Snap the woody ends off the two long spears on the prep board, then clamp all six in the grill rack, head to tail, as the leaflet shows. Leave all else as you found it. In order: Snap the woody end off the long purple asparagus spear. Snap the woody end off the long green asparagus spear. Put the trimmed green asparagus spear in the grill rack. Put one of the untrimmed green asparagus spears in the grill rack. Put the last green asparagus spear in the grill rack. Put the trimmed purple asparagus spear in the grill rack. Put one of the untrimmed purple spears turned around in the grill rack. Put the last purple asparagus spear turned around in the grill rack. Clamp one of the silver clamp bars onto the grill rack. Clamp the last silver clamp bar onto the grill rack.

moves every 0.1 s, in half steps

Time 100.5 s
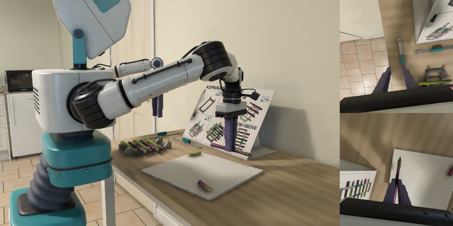C511 R553582500500600500428500430011e524502431 L483572612499600500555501417039e409519607

R498492499
R495498503500494500500
R491500508500490500500
R487500515500482500500
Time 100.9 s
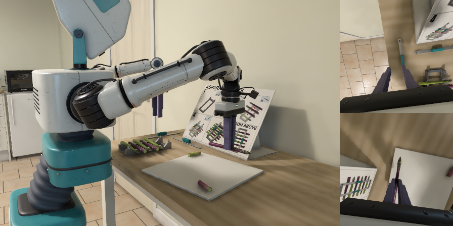C511 R551581501500600500433500426011e524502432 L483572612499600500555501417039e409519607

R482498517500476500500
R476498522500470500500
R473498525500466500500
R471498526500464500500
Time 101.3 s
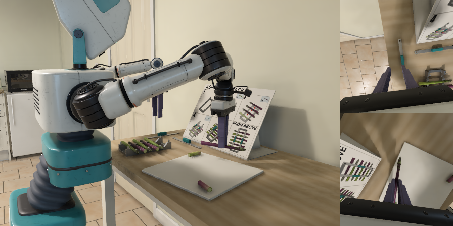C511 R546581506500600500453500412011e524502435 L483572612499600500555501417039e409519607

R471498526502464501500
R471500526502464501500
R471500526500462500500e496494518
R471498524500462500500
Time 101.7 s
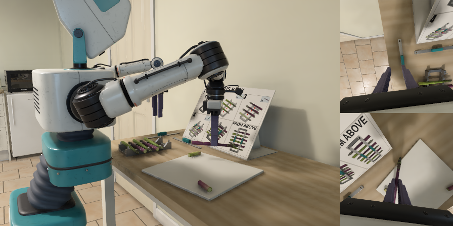C511 R539581512500600500480500402011e523502439 L483572612499600500555501417039e409519607

R471498526500464500500
R471500526500464500500
R471498524500462500500
R471498524502462501500
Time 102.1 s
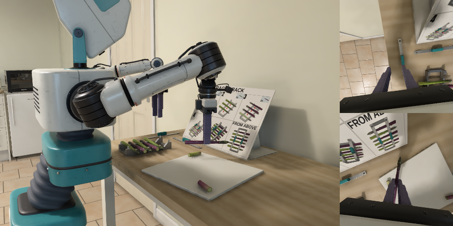C511 R533580517500600500509500400011e523502443 L483572612499600500555501417039e409519607

R469498526502464501500
R469500526500464500500
R469500526500462500500
R471500524500462500500
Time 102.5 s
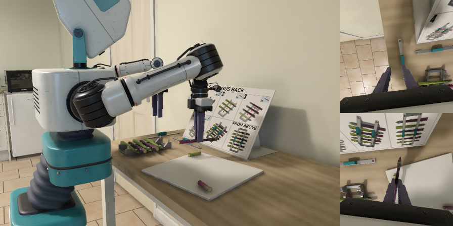C511 R526580523500600500537500407011e522503448 L483572612499600500555501417039e409519607

R471500524500464500500
R471500526500464500500
R471502526500464500500
R473500527500464500500
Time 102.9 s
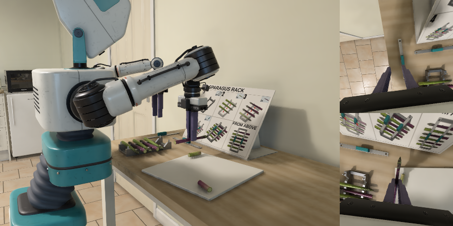C511 R519580529500600500562500421011e520504453 L483572612499600500555501417039e409519607

R473500527502462501500
R471502526502462501500
R471500526500464500500
R471500526500464500500
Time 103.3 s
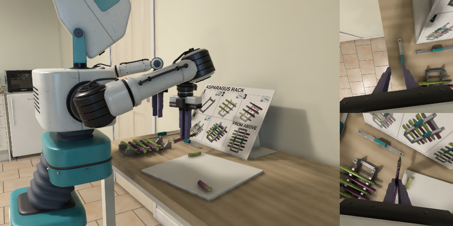C511 R513580535500600500582500443011e518505459 L483572612499600500555501417039e409519607

R471500526500464500500
R471500526500462500500
R471500526500462500500
R471500526500464500500
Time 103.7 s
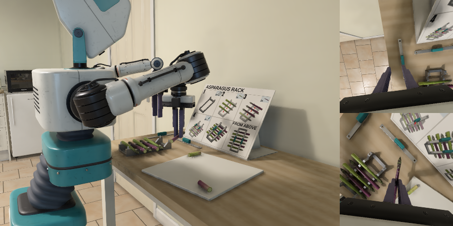C511 R506580540500600500595500469011e515507465 L483572612499600500555501417039e409519607

R471500524500464500500
R471500524502464501500
R471500526502462501500
R470500528500462500500
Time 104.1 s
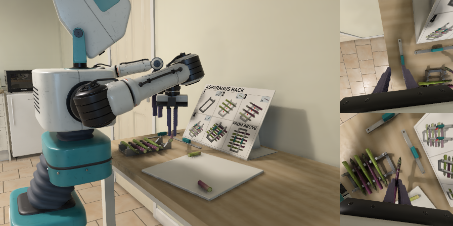C511 R500580546500600500600500497011e512508471 L483572612499600500555501417039e409519607

R468502528500464500500
R469502526500464500500
R471502524500464500500
R471502524503464499500
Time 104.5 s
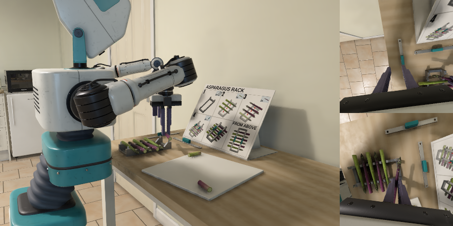C511 R493581552500600500597500525011e507510478 L483572612499600500555501417039e409519607

R471504524503464499500
R474506521500468500500
R480508517500474500500
R486508512500480500500
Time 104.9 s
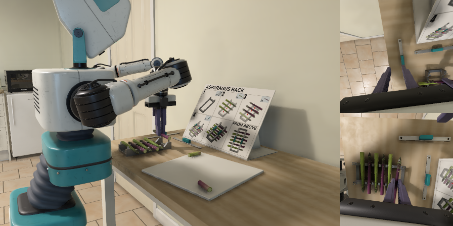C511 R488582556500600500588500547011e504512482 L483572612499600500555501417039e409519607

R491508510500486500500
R494506505
R497506501500498500500
R498508499
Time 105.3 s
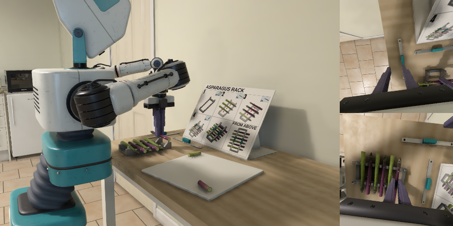C511 R487584557500600500586500551011e502513484 L483572612499600500555501417039e409519607

R500512500
R500516500
R500518500
R500518500
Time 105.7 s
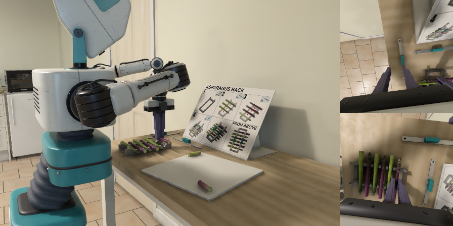C511 R487587557500600500586500551011e503515484 L483572612499600500555501417039e409519607

R500516500
R502514501
R502514501
R500512500
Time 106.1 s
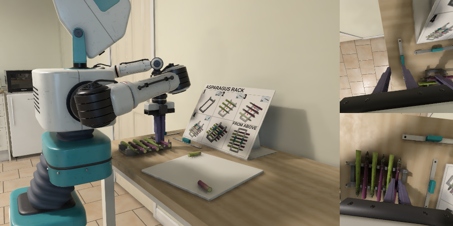C511 R487591557500600500586500551011e503517484 L483572612499600500555501417039e409519607

R498508499
hold
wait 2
R500500500500500500515
R500500500500500500508
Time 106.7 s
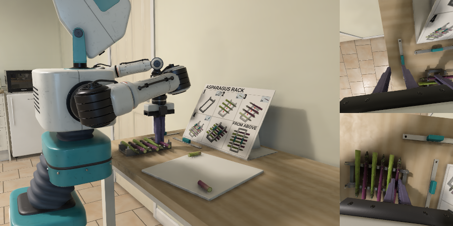C511 R487591557500600500586500551011e503517484 L483572612499600500555501417039e409519607

hold
hold
R498502499
hold
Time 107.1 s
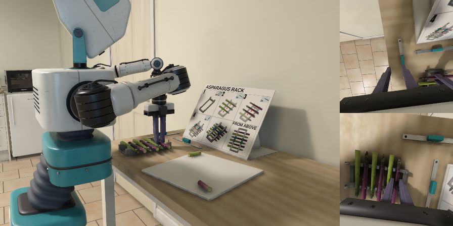C511 R487592557500600500586500551019e503517484 L483572612499600500555501417039e409519607

hold
hold
R500488500
R500476500
R502468501
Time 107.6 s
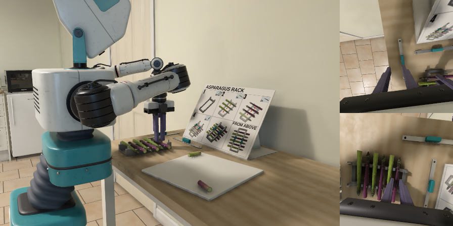C511 R487588557500600500586500551019e503516484 L483572612499600500555501417039e409519607

R500464500
R500466500
R501472498
R501480496
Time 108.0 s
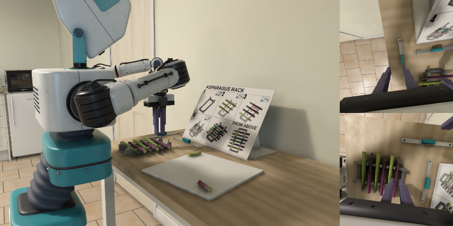C511 R487581557500600500586500551019e502513484 L483572612499600500555501417039e409519607

R503484490500500500504e503484490
R508488482
R514488475
R519490466500498500500
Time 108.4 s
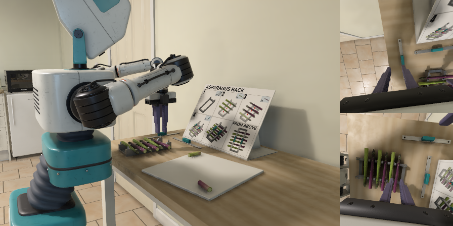C511 R489578552500600500586499551023e505509480 L483572612499600500555501417039e409519607

R522490459
R526490452 L501504498
R527490448499498502505 L503508497
R529490442 L506512495
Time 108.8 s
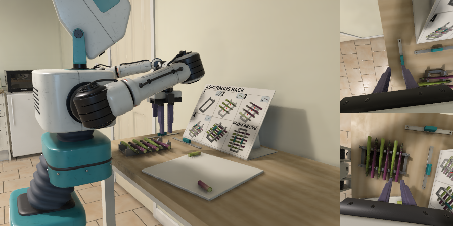C511 R495576541500600501585500553028e512507470 L483573612499600500555501417039e409519607

R531490436498498499504 L506514494
R534490431498498499500 L507514492
R535490429497498501504 L507516492
R538490426497498501500 L509518492499500497500
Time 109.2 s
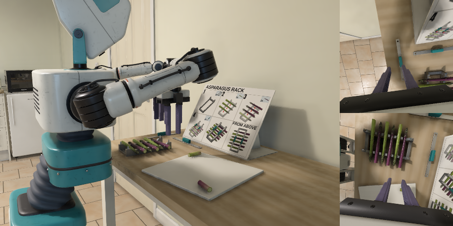C511 R503574526500600501584500554036e520506455 L485577610499600500555501417039e411521607

R541492423498498499504 L509518490
R541494423500498500500e519494420 L507518490
R539494422499496502503 L507520490
R537494422 L507522492
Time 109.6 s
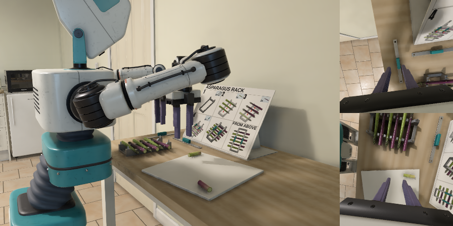C511 R512572509500600501583500556043e525505436 L487581608500600500555500417039e411522607

R537496424498498499504 L509522492
R537496424498498499500 L508520494
R537494422498498499504 L506518495
R537494424498498499500 L505518497
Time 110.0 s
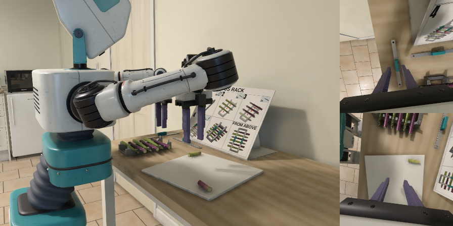C511 R520571491500600501582499557051e526508418 L488585606500600500555500417039e413524606

R536494427498498499503 L503518499
R534496431e487506435 L501516498
R531496434497498501500 L500516500
R528496440 L502516501
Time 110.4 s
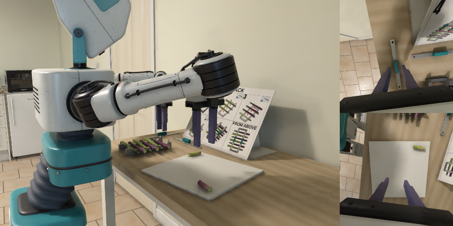C511 R527570476500600500581500558054e523510403 L488589606500600500555500417039e413526606

R528496444500498500505 L502518501
R526496450 L500518500
R520498456 L500516500
R517498466498498499500 L500514500
